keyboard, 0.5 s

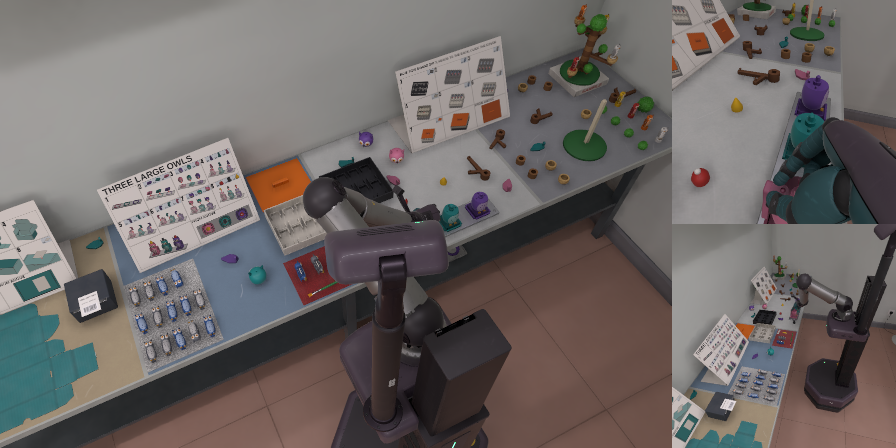R 196 1438 1057, -18 85 50, 93 -1 36, 0, tips 16 35 124, 16 55 125, 7 44 67, -10 42 60, -21 40 54. Base. Camera 1526, -4 81 58, 100 5 0

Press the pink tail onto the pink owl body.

> z6 thumb 0 -6 1 index 0 6 1
